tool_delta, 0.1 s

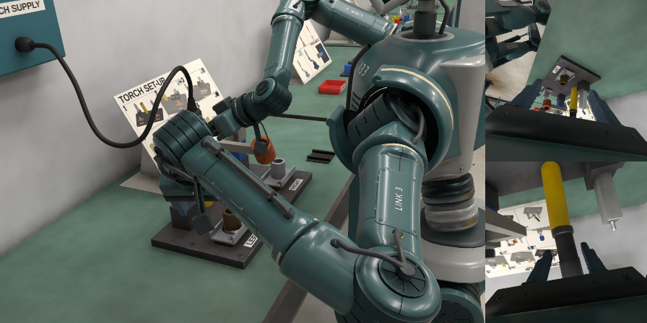R -122 395 998, -78 50 37, -42 2 -91, 56. L -77 394 671, 7 82 57, -99 0 11, 89. Base. Camera 1460, -3 42 91, 100 7 0

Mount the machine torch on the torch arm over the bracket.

R500500519500500500497 L500500500
